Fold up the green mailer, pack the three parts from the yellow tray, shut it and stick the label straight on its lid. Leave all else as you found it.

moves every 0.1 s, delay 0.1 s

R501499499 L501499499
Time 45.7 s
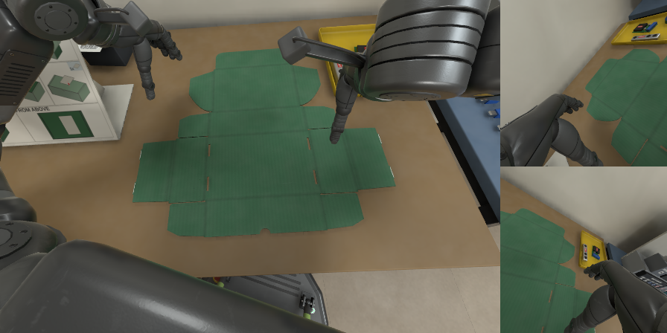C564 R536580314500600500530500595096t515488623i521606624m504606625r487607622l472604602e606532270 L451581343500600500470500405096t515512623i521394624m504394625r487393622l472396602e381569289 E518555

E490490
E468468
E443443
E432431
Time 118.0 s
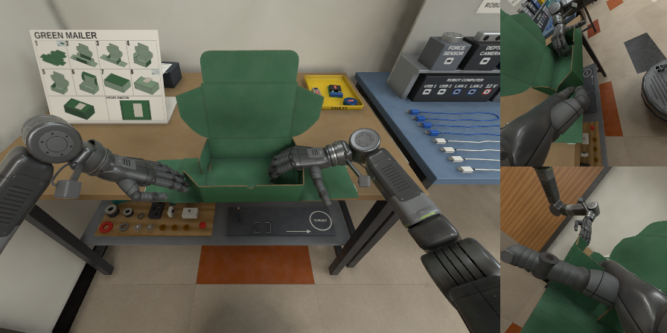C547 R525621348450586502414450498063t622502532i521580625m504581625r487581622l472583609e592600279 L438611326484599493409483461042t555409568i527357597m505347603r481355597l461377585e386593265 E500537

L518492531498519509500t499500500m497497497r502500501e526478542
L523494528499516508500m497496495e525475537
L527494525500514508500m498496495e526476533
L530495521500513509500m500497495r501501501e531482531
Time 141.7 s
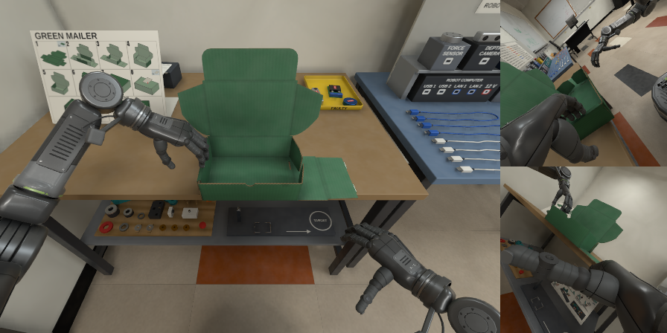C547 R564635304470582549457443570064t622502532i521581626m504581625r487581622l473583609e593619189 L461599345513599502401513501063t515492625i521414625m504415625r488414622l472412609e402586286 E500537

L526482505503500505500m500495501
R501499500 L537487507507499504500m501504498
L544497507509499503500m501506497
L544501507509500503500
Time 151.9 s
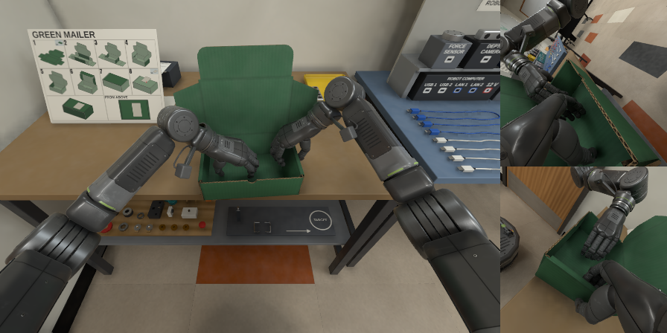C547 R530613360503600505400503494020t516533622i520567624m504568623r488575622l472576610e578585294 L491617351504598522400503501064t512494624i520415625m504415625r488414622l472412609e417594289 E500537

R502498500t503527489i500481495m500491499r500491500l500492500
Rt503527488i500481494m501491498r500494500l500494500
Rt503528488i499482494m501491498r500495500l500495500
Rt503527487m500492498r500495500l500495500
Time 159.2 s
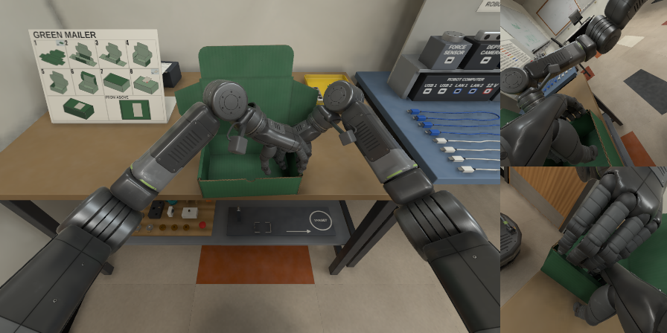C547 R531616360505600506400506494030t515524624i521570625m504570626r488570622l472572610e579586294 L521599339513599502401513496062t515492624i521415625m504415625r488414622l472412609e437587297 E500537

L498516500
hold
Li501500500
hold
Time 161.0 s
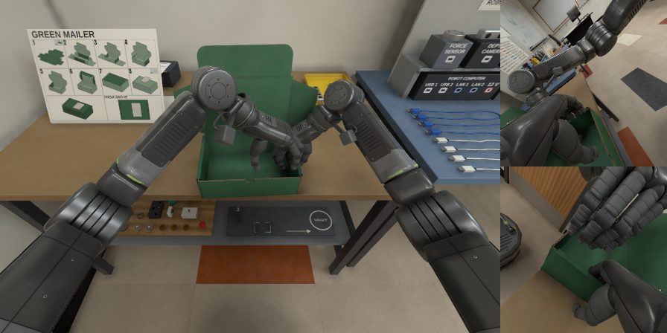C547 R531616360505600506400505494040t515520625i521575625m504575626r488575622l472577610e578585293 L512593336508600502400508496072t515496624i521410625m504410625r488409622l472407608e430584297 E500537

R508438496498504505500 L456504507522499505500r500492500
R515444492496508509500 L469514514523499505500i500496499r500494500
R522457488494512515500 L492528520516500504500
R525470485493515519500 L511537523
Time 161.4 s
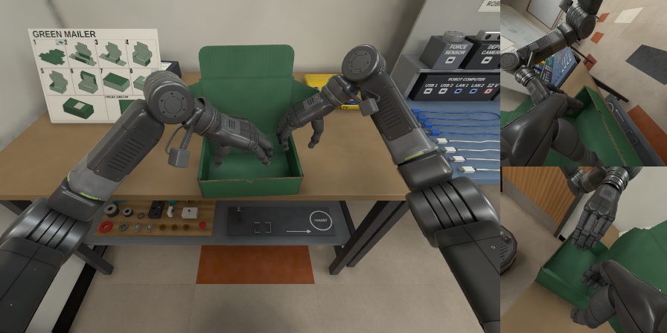C547 R534594358499600503400499500052t514514625i521580625m504580626r488580622l472583609e582578295 L495594341503596529400504497096t515512623i521395624m504394625r488396622l473399604e415587291 E500537

R528477484492517521500 L519546521
R528478485492518521500 L515548515
R525478488492518521500 L507542508
R520479494492517520500 L501530503
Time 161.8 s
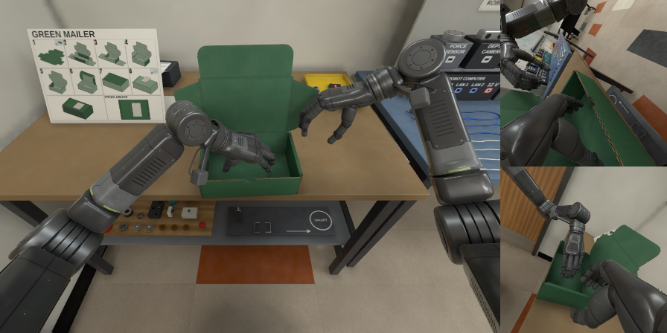C547 R542584353475597498405476520052t514514625i521580625m504580626r488580622l472583609e592584287 L499609349502594534400503497096t516512623i521394624m504394625r488393622l473399604e419594289 E500537

R514481506493517520500e510510488 L499516500
R510483517493517521500
R507485524492517521500
R506484525492517521500 Lt502498501
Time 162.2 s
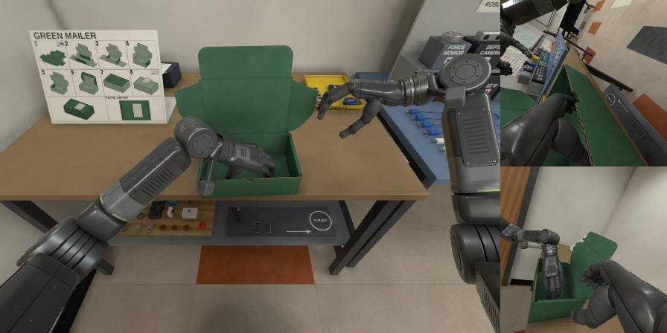C547 R549575355444583499427452548052t514514625i521580625m504580626r488580622l472583609e597590283 L500618351502594535400503497096t513514622i520395624m504394625r488393622l473399604e420597288 E500537

R506484524493517520500 L498508500t503498501i502499500
R506483523493517520500 Lt503497501
R506483523493518521500
R506483522493518521500
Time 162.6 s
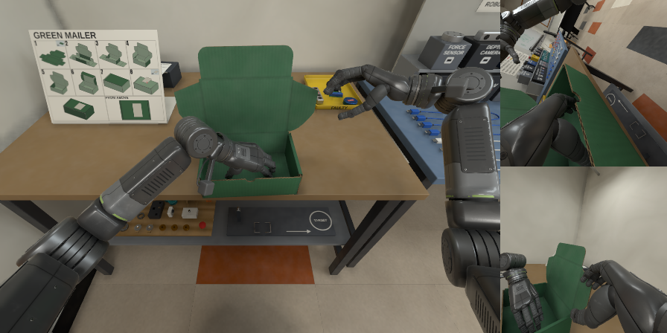C547 R552568365423563507457441568052t514514625i521580625m504580626r488580622l472583609e595593282 L500618351502594535400503497096t514514622i520394624m504394625r488393622l473399604e420597288 E500537

R505483522493518521500 Lt503496501
R504484523493517520500 Lt504496502i502499500
R498485529493515518500
R491488533495513515500 Lt504495502
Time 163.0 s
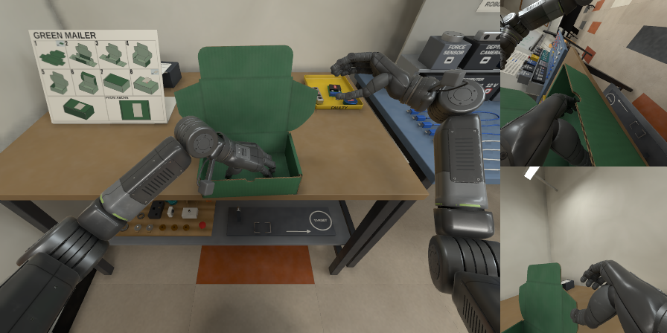C547 R554560375411540522494441580052t514514625i521580625m504580626r488580622l472583609e591598281 L500618351501594535400502497096t514514622i520394624m504394625r488393622l473399604e420597288 E500537

R477492522500507508500 Li503499500
R465498508505501502500 Lt504495502
R459500499508498498500
R459501498509498497500 Lt504495502
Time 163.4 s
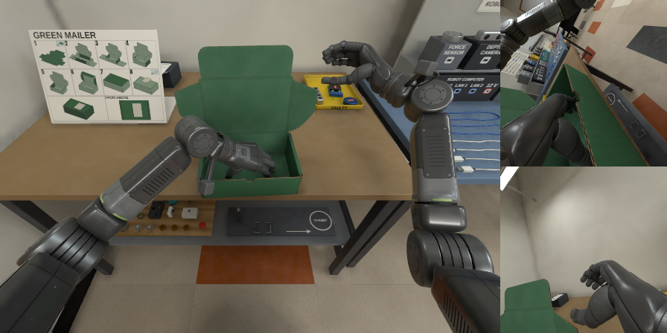C547 R548557384409528531511443582052t514514625i521580625m504580626r488580622l472583609e583599284 L500618351501594535400502497096t514513623i521394624m504394625r488393622l473399604e420597288 E500537

R463501498511497496500 Lt504495502
R467501497514495495500 Li502500500
R474500498516495495500e487500505 Lt505495502
R477500498517495495500e492497505
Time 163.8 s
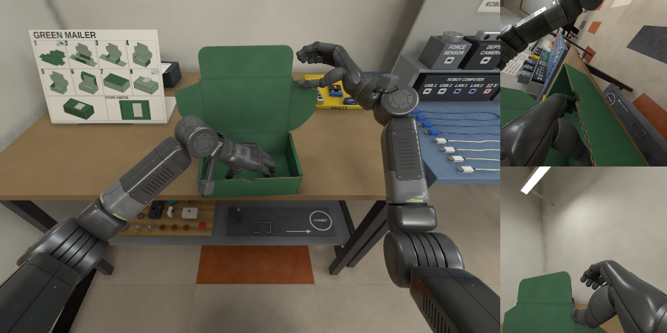C547 R531558384409528531503430571052t514513625i521580625m504580626r488580622l472583609e575601286 L500618351501594535400502497096t515513623i521394624m504394625r488393622l473399604e420597288 E500537

R480501498517495495500
R481501497517494495500 Li502501500
R487501494518494495500 Lt505494502
R494500491519495494500
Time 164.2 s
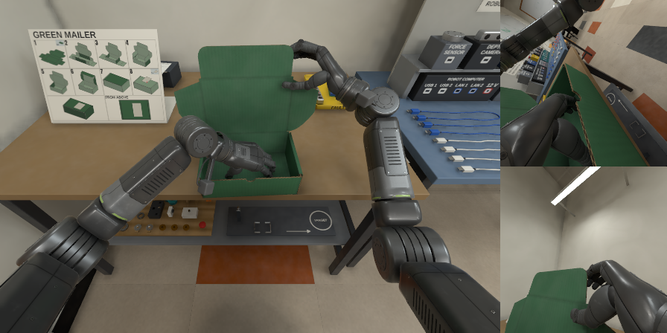C547 R523558383409527531493415553052t515513625i521580625m504580626r488580622l472583609e570600288 L500618351501594535400502497096t515513623i521393624m504394625r488393622l473399604e420597288 E500537

R498501490520496494500t500500499
R497501490519496495500 Li501502501
R497502490519495495500t497500499i500499500 Li501504501
R496502490520495494500 Li501506502
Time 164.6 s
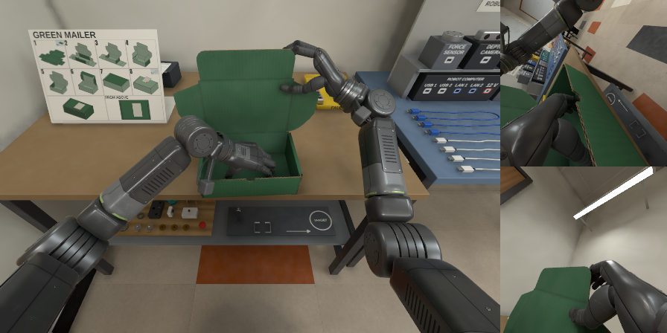C547 R522558379409525532484405528052t518513624i521581625m504580626r488580622l472583609e567599289 L500618351501594535400502497096t515513623i521393623m504394625r488393622l473399604e420597288 E500537

R496502489520495494500t494500500 Lt505493502i501507502
R496502489520496494500t492500500i502498501 Li501509503
R495503490521496493500t490500500i502497501 Li502510503
R495503491521496493500t488499500 Lt506491503i502511503
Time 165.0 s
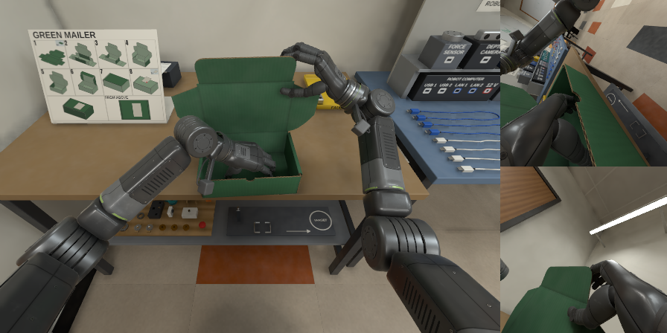C547 R521558375408522532477403501052t521514624i519582625m504580626r488580622l472583609e565597291 L500618351502594535400503497096t515514622i520395624m504394625r488393622l473398604e420597288 E500537

R494504493520498492500t487499500i502496500 Lt506490503i502511503
R494505495520500491500i502497500 Li502512503
R494506497520501490500t489499499 Lt506489503i502513503
R495507498519501489500t491499499i502499500
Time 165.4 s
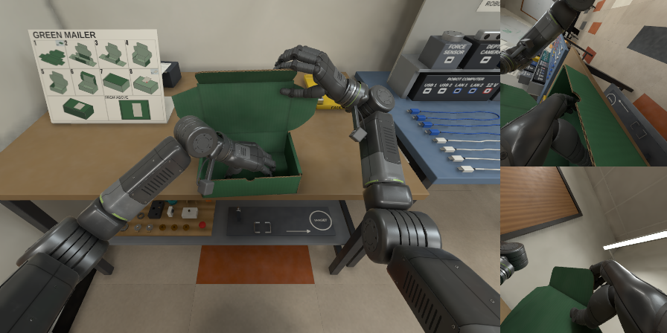C547 R520559372409522535468409474051t515514625i521579626m504580626r488580622l472583609e565593293 L500618351502594535400503497096t515515622i520396624m504394625r488393622l472398604e420597288 E500537

R495508500519502488500t492498499 Lt506488503
R495508502518502488500 Li503512503
R494509503517503487500
R494510503516505486500t494495500 Lt506489503i503512503
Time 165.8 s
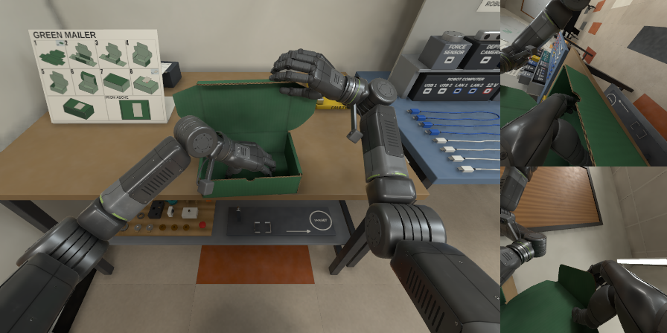C547 R519562372413524543456423454049t513516624i521580626m504580626r488580622l472583609e566590294 L500618351502593535400503497096t515514622i520397625m504394625r488393622l472398604e420597288 E500537

R493511504514507484500t496494500 Lt506491503
R493513505512508484500t498493500 Lt506492502
R493514508509509483500t500493500i501500500e509503497 Lt506493502
R493514509506509483500t502493500 Lt506494501
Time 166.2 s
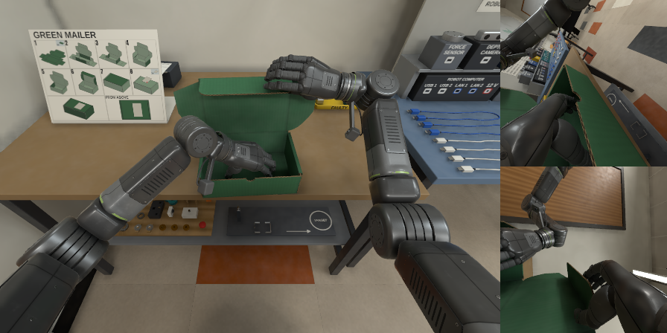C547 R517564374421530554441441445049t509516624i521579626m504580626r488580622l472583609e568591294 L500618351502593535400503497096t515514622i521397625m504394625r488393622l472398603e420597288 E500537

R496509507503507488500t503494500
Rt504495501
hold
Rt503498501 Lt506495501
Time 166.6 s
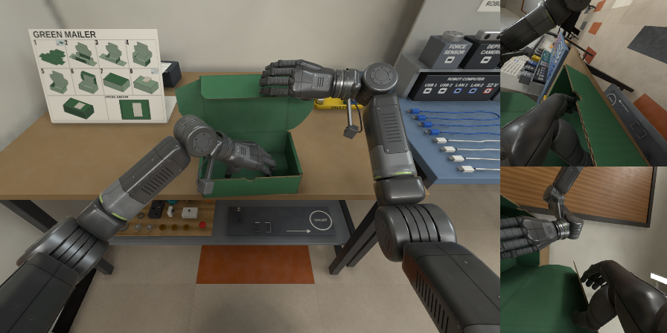C547 R516568377433538564426457448054t512511624i522580626m504580626r488580622l472583609e571591293 L500617351502593535400503497096t515513622i521397625m504394625r488393622l472398603e420597288 E500537

hold
Rt502499500i500498500m500499500r500498500l500498500
Rt501506499i500496499m500498499r500494500l500493500
R501502499497499503500t501508499
R503498497492497510500
R506494495487496515500t500498500i500500501m500502500r500505500l500506500
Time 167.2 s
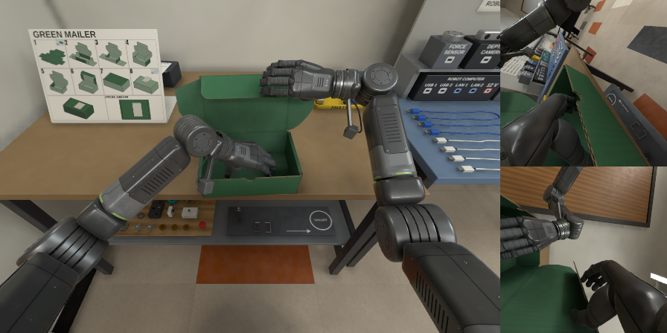C547 R516568376432538563427456448049t515515624i521580625m504578625r488576622l472577609e570591293 L500617351502594535400503497096t515514622i521398625m504394625r488393622l472397603e420597288 E500537

R508493494484496518500
R509494495483497517500
R510495498481500516500 Lt505494501
R511495500480501514500i500497499
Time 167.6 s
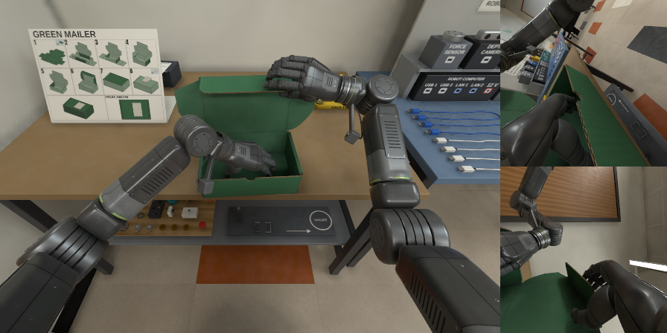C547 R518565374421532552443431455053t515514624i521583626m504580625r488580622l472583609e569593292 L500617351502594535400503497096t515514622i521398625m504394625r488393622l472397603e420597288 E500537

R512495501479502513500i500496499 Li501511502
R514495501479501513500 Lt505495501
R516496501479501512500
R521495501478501512500
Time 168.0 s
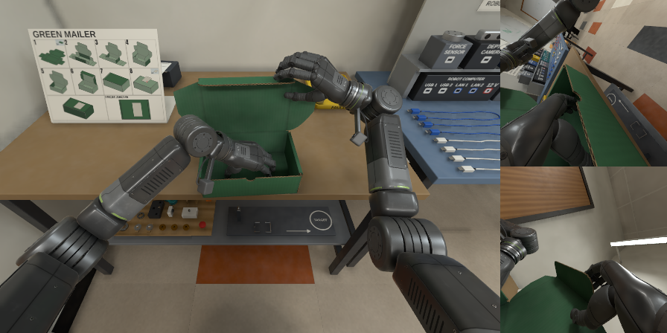C547 R523563374416529545458412479052t515513624i521580625m504580625r488581622l472583609e568597290 L500617351502594535400503497096t515513622i521398625m504394625r488393622l472397603e420597288 E500537

R529495502478499511500i499498500 Li502511503
R537495503481498509500i500499500
R542496504486498507500i500501500
R543497503490498504500
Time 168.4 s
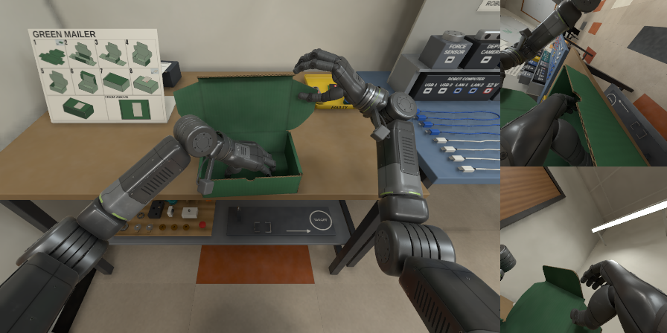C547 R532562374411528536471404504051t515513624i521579625m504580625r488581622l472583609e573598288 L500617351502594535400503497096t515513622i521398625m504394625r488393622l472397603e420597288 E500537

R544497503494499503500
R536497502497499501500
R519499501 Li502510502
R505499500499500500500
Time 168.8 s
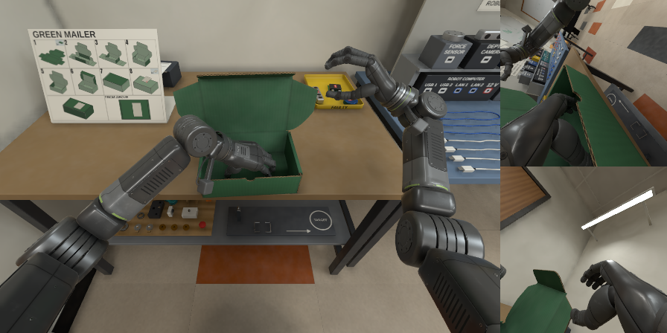C547 R551561375409527531477404516052t515513624i521580625m504580625r488581622l472583609e580592289 L500617351502594535400503497096t515513622i521399626m504394625r488393622l472397603e420597288 E500537

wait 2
Lt504495501
hold
R498499500
hold
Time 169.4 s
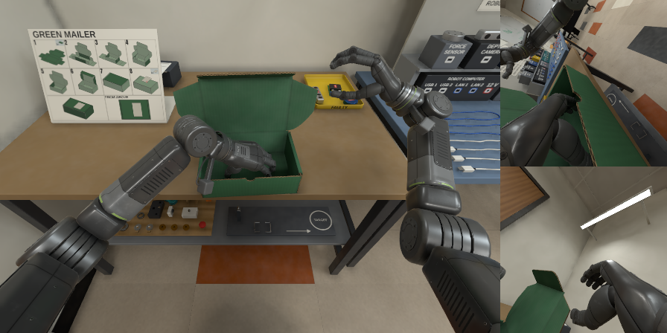C547 R552561375409527530477404517052t515513624i521580625m504580625r488581622l472583609e581591290 L500617351502594535400504497096t515513622i521399625m504394625r488393622l472397603e420597288 E500537

R498499500
hold
hold
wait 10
R500504499490501501500t500495500i500506500m500505500r500505500l500504501
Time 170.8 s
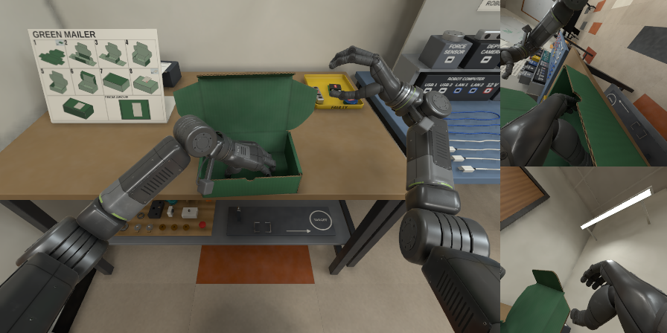C547 R552560375409527530477404517052t515513624i521580625m504580625r488581622l472583609e581592290 L500617351502594535400503497096t515513622i521399625m504394625r488393622l472397603e420597288 E500537

R501508499479502501500t500490500i500511500m500511500r500511500l501507500e510513488
R501510499473503502500t500485500i500516500m500516500r500516500l501510498e514515485 Li501510502
R501509499472503502500t500482500i500517500m500518500r500515499l500512495
R501510498473503502500t500484499i500512500m500516500r500516500l500512495
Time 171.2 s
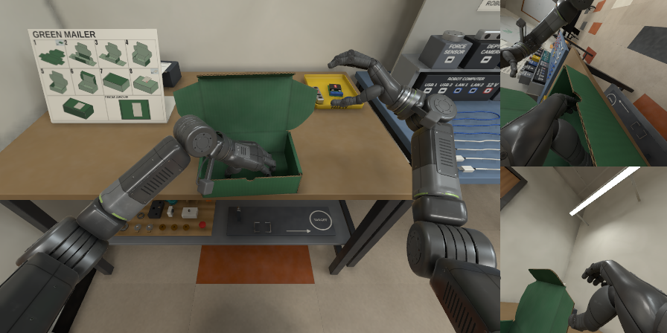C547 R552564375409533525480412544077t515501624i521594625m504593625r488594622l473592608e584595286 L500617351502594535400503497096t515513622i521399625m504394625r488393622l472397603e420597288 E500537

R501510499473503502500r500511500l499510495
R501511499473503502500i500504499 Li502510502
R501510499473503502500
R501510499473503502500t500499500
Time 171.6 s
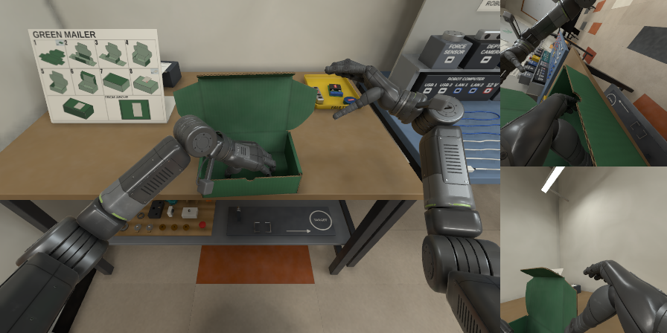C547 R553569374408537515485435574096t515489623i521604625m504606625r488607622l472603603e590598281 L500617351502594535400503497096t515513622i521399625m504394625r488393622l472397603e420597288 E500537

R501510499473503503500
R501511499473503503500
R501511499473503502500
R500510499473503502500
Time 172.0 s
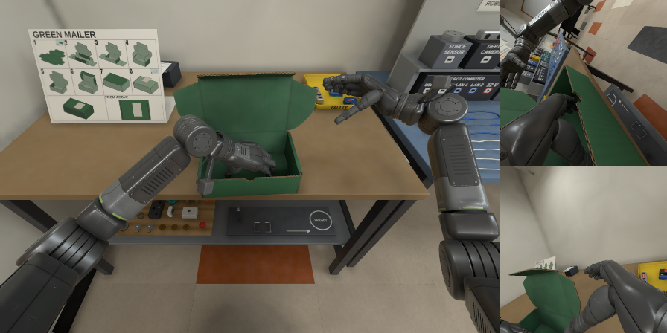C547 R554574373407537504491467594096t515488623i521605624m504606625r488607622l472604602e595597279 L500617351502594535400503497096t515513622i521399625m504394625r488393622l472397603e420597288 E500537

R496509498474503502500
R475507495481502501500
R457504490489501500500
R464501481495500500500e502510491
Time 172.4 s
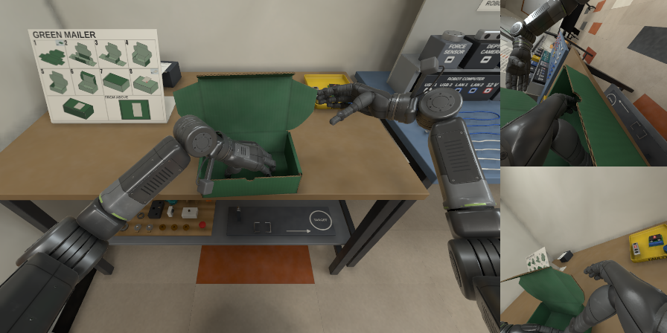C547 R547577372406535496495497600096t515488623i521605624m504606625r488607622l472604602e598594279 L500617351502594535400503497096t515513622i521399625m504394625r488393622l472397603e420597288 E500537

R486500473e512510482
R500499469e517510477
R500499468
R496499468500501500500
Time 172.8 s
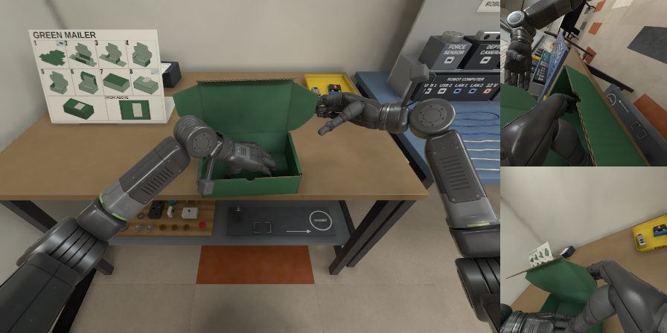C547 R541578363406535495495500600096t515488623i521606624m504606625r488607622l472604602e601599273 L500617351502594535400503497096t515513622i521399625m504394625r488393622l472397603e420597288 E500537

R492499469500503500500 L498510499
R484499475500506500500
R475499483500507500500m501498501
R469499493500509500500i501496501
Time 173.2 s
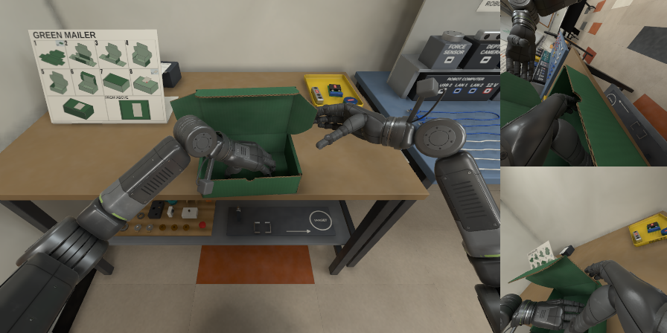C547 R539578352406535500500500600096t515488623i520608623m503608625r488607622l472604602e606602264 L500617351502594535400503497096t515513622i521399625m504394625r488393622l472397603e420597288 E500537

R466499501500511500500m501498501
R467500508500511500500i501495502
R468500512500510500500
R469501515500508500500m500501499
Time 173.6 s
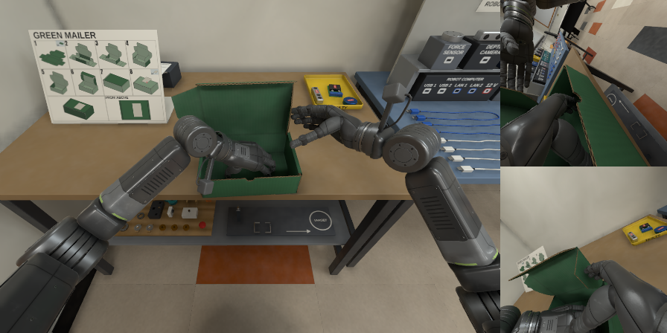C547 R527577352407534515516500599096t515488623i521607624m504606626r488607622l472604602e602606265 L500617351502594535400504497096t515513622i521399625m504394625r488393622l472397603e420597289 E500537

R470500518500507500500i500496501
R472500521500506500500
R476500523500506500500
R480500526500505500500
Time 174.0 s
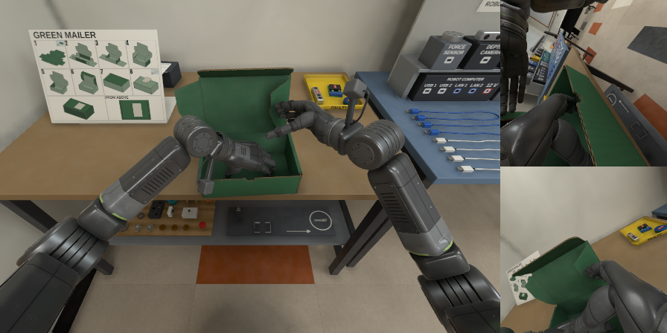C547 R515577360409534526527500596096t515488623i521603625m504606625r488607622l472604602e590609272 L500617351502594535400504497096t515513622i521399625m504394625r488393622l472397603e420597289 E500537

R485500526500504499500i500502500m500500501
R491500518500503499500i500503500
hold
Rm500501500r500503499
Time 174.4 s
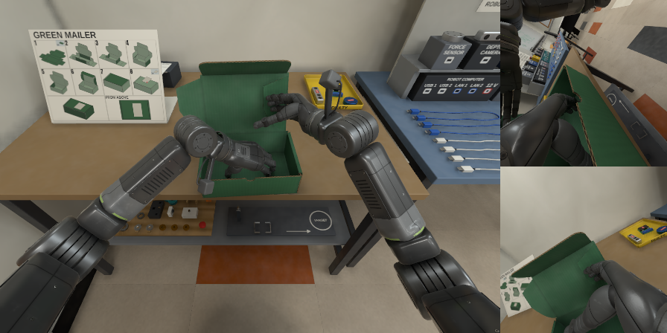C547 R511577368411535531533500594096t515488623i522605624m504606626r487604623l472604602e582608278 L500617351502593535400503497096t515513622i521399625m504394625r488393622l472397603e420597289 E500537

Rr500504498
hold
Rr500505498
hold
Rr500505499
Rm500502499r501506499
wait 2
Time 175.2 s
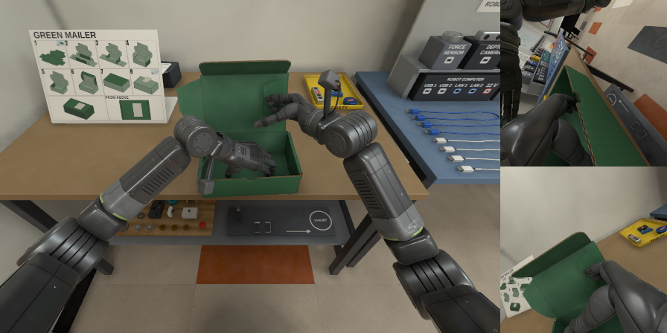C547 R510577368411535531533500594096t515488623i521604625m504606626r487605622l472604602e581608278 L500617351502593535400503497096t515513622i521399625m504394625r488393622l472397603e420597289 E500537

Rm499500500r501506498
Rm500499500r501507498
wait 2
Rr500507498 Li503510502
R500500502
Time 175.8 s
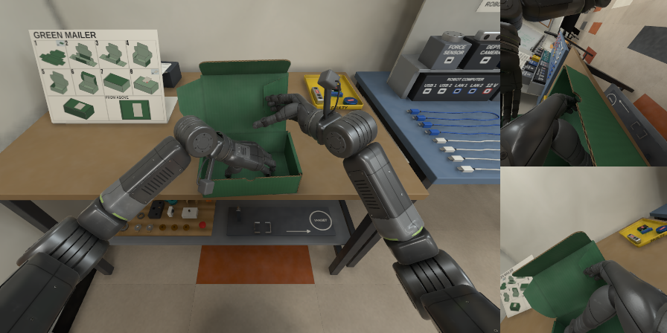C547 R510577368411535531533500594096t515488623i521604625m504606625r488606622l472604602e581608278 L500617351502593535400503497096t515513622i521399625m504394625r488393622l472397603e420597289 E500537

R500500503
R500500503
R500500503r501508497
hold
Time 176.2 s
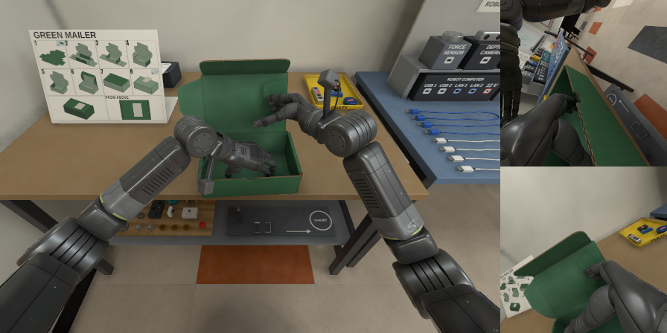C547 R510577369411535531533500594096t515488623i521604625m504606625r487606622l472604602e581608278 L500617351502593535400504497096t515513622i521399625m504394625r488393622l472397603e420597289 E500537

hold
hold
R500500498500499500500
R503498483500497500500
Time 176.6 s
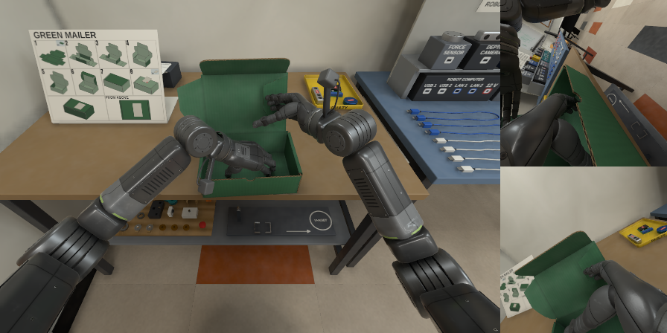C547 R510577369411535531533500594096t515488623i521604625m504606625r488607621l472604602e581608278 L500617351502593535400504497096t515513622i521399625m504394625r488393622l472397603e420597289 E500537

R507496467501496500500
R514497459501494500500r499505498
R520498458500492500500r499501500 Li502510502
R527499462500490500500r499496502
